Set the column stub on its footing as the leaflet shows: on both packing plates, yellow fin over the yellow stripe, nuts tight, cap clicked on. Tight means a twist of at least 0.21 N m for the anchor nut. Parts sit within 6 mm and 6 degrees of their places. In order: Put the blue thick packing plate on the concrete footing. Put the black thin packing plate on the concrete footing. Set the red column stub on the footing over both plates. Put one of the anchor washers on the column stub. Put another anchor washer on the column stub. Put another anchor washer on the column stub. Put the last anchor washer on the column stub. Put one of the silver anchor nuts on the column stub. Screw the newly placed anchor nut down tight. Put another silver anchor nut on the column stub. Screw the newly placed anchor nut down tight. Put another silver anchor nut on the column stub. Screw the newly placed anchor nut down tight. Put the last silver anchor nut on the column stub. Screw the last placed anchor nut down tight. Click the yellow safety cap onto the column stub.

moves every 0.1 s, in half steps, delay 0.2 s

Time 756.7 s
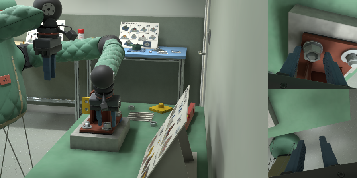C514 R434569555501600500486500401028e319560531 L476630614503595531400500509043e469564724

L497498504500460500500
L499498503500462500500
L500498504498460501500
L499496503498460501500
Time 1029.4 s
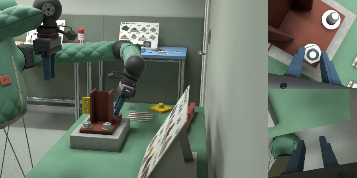C514 R434569555501600500486500401028e319561531 L481629655463593495483499599029e483579785

hold
L499496503500498500500
L499496503500484500500
L499496503500468500500e499498512
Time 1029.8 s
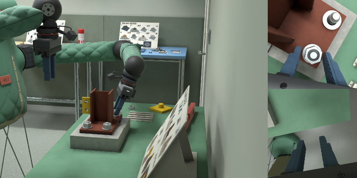C514 R434570555501600500486500401028e319561531 L481629655463593495483499599042e483579784

L500496504500460500500
L499496503498460501500
L496500502498460501500
L499500503500458500500
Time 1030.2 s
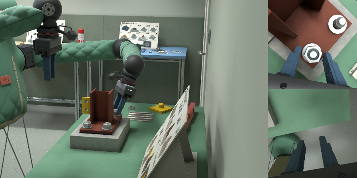C514 R434569555501600500486500401028e319561531 L482629655465593487461499592042e483577788

L497498504500460500500
L499496503499460498500
L499496503499460498500e497486513
L499494503500462500500
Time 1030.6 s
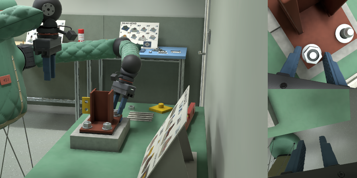C514 R434569555501600500486500401028e319561531 L482629655471593477436499576042e482576794

L497496504500462500500
L499498503500460500500
L499496503499460498500
L499496503499460498500
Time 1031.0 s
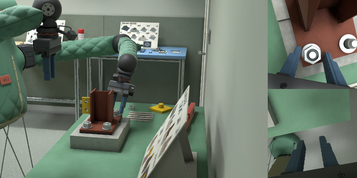C514 R434569555501600500486500401028e319561531 L482629655479593469416499554042e481572798

L496496502500460500500
L498496501500462500500e498484496
L498496501500462500500
L499498503500460500500
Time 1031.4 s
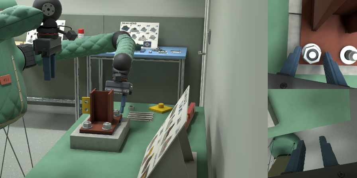C514 R434569555501600500486500401028e319561531 L482629655490593465404499527042e480568801

L499498503499460498500e497480495
L499498503499460498500
L497496504500460500500
L499494503500462500500
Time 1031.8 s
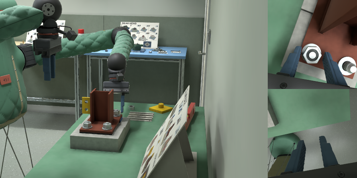C514 R434569555501600500486500401028e319561531 L482629655501593463400500497042e479563802

L499496503500460500500e498478479
L496496502499460498500
L496496502499460498500
L499496503500462500500
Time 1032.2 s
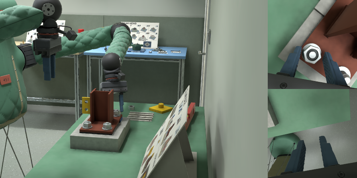C514 R434569555501600500486500401028e319561531 L482629656512593465405500468042e478557800

L501496502500460500500
L499498503500464500500
L497498504500478500500
hold
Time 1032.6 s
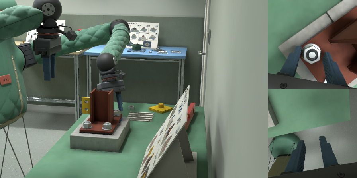C514 R434569555501600500486500401028e319561531 L482629656522593470419500442042e477552797

hold
L499498503500500500496
hold
L499498503
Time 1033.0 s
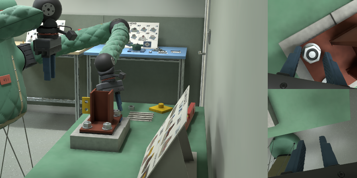C514 R434569555501600500486500401028e319561531 L482629656524593471423500437042e477551795

L499496503500500500495
hold
L499496503
L499498503499500498496
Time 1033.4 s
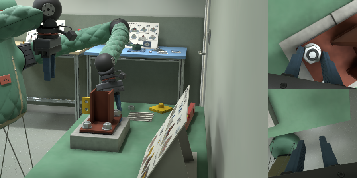C514 R434569555501600500486500401028e319561531 L483629656524593471423500436033e477551795

Le502502490
L499498503500500500496
hold
hold
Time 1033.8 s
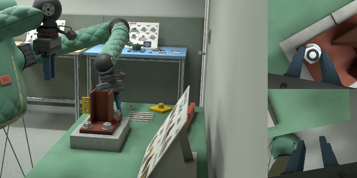C514 R434569555501600500486500401028e319561531 L483629656524593471423500436030e477551795

hold
L499498503500516500500
L499498503500534500500
L499498503500540500500
L499498503500540500500
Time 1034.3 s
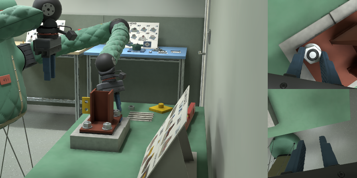C514 R434569555501600500486500401028e319561531 L483629656521593469418500443029e477551796

L499498503500540500500e505524502
L499498503500540500500
L499498503500540500500
L499498503500540500500
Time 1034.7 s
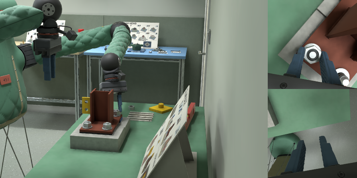C514 R434569555501600500486500401028e319561531 L483629656511593464405500470029e477556800

L499498503500540500500
L498498501500540500500
L499498503500540500500
L499498503500540500500
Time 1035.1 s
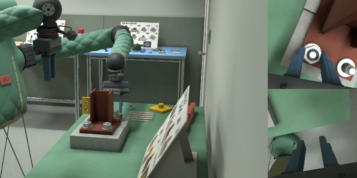C514 R434569555501600500486500401028e319561531 L482629655500593463400499499029e478561802

L499498503500540500500
L499498503499540498500e507526483
L499498503499540498500
L499498503499540498500
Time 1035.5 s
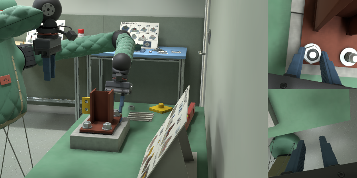C514 R434569555501600500486500401028e319561531 L482629655489593465404499529029e480567802

L499498503500540500500
L499498503500540500500
L499498503499540498500
L499500503499540498500
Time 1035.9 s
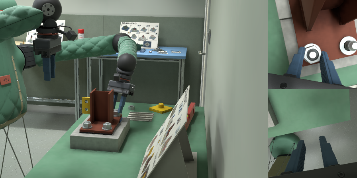C514 R434569555501600500486500401028e319561531 L482629655479593470417499556029e481571799

L499498503500538500500e506520468
L500498504500540500500
L502498504500540500500
L502500504500540500500
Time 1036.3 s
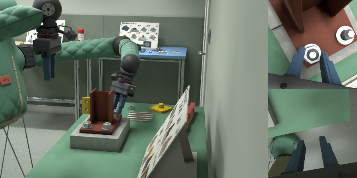C514 R434569555501600500486500401028e319561531 L482629655471593477437499577029e482575795

L501498502499540498500e503512462
L501498502499540498500
L502498504500540500500
L502498504500536500500
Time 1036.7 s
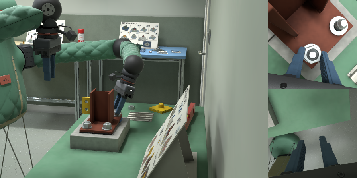C514 R434569555501600500486500401028e319561531 L482629655465593487463499593029e482577790

L502498504499524498500
hold
hold
L499498503500500500506
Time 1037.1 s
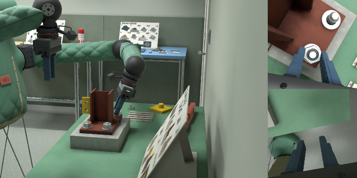C514 R434569555501600500486500401028e319561531 L481629655463593495484499599029e483578785

hold
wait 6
L499496503500500500515
L499496503500500500513
hold
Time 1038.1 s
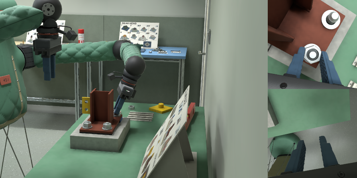C514 R434569555501600500486500401028e319561531 L481629655462593495484499599029e483578784

L496498502
hold
L499498503499488498500
L502498504499472498500
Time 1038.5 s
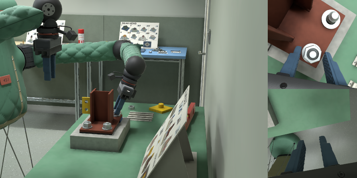C514 R434569555501600500486500401028e319561531 L482629655462593495484499599042e483578784

L500498504500462500500
L499498503500460500500
L498496501499460498500
L499496503497460499500
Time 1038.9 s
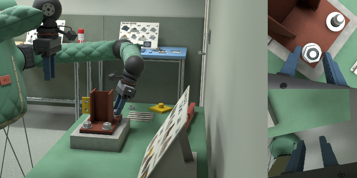C514 R434569555501600500486500401028e319561531 L482629655464593489467499594042e483578788

L499496503498460501500e498494514
L499498503500462500500
L498496501500460500500
L498496501500460500500
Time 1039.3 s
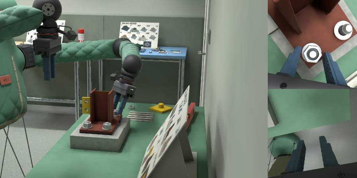C514 R434569555501600500486500401028e319561531 L482629655469593479441499581042e482576794

L499498503499460498500
L497498504499460498500
L497496504498460501500
L498494501498460501500e497484504
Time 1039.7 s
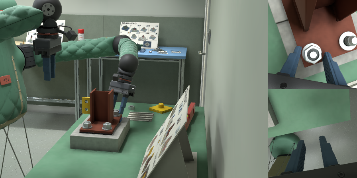C514 R434569555501600500486500401028e319561531 L482629655478593471420499560042e481573798

L498496501500462500500
L499496503500460500500
L499498503499460498500
L499498503499462498500
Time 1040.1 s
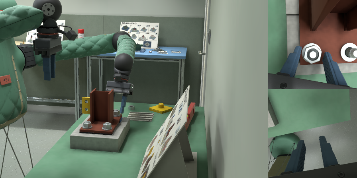C514 R434569555501600500486500401028e319561531 L482629655487593465406499533042e480569801

L498496501500462500500
L499496503500460500500e497476486
L499498503500460500500
L499496503500460500500
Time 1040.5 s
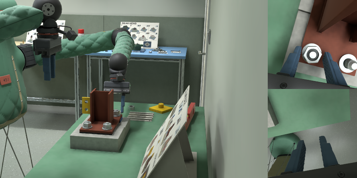C514 R434569555501600500486500401028e319561531 L482629655499593463400500500042e479562802

L499498503500460500500
L499496503499462498500
L498496501499462498500
L496496502500460500500
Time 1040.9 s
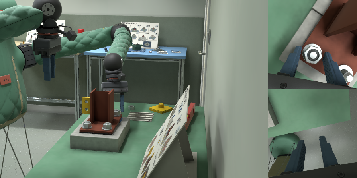C514 R434569555501600500486500401028e319561531 L483629656509593464403499474042e478558801

L497496504500460500500e498480470
L499496503500460500500
L499496503500470500500
hold
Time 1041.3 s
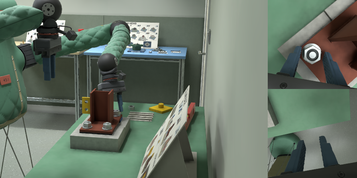C514 R434569555501600500486500401028e319561531 L483629656520593468415500447042e477553797

hold
L497498504500500500496
hold
L499498503500500500496
